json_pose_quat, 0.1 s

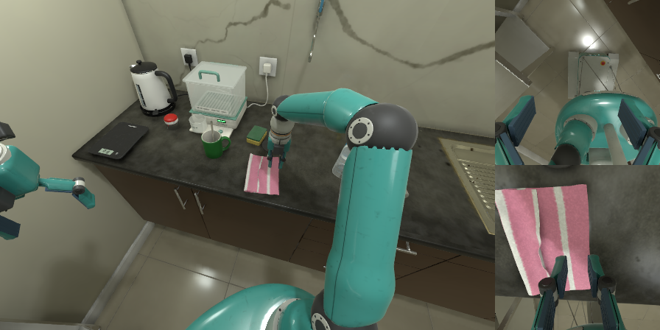R 498 -365 926, -1 1 -100, -62 -79 0, 25. L 418 169 1167, 0 0 -100, 0 -100 0, 96. Camera 129 -38 1475, 57 -32 -76, -49 -87 0
{"right": {"position": [0.498, -0.365, 0.926], "rotation": [0.003, -0.945, 0.326, 0.004], "gripper": 0.025}, "left": {"position": [0.418, 0.169, 1.167], "rotation": [0.001, 1.000, 0.000, 0.000], "gripper": 0.096}}

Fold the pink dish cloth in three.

{"right": {"position": [0.502, -0.377, 0.905], "rotation": [0.002, -0.949, 0.314, 0.000]}, "left": {"position": [0.417, 0.169, 1.167]}}
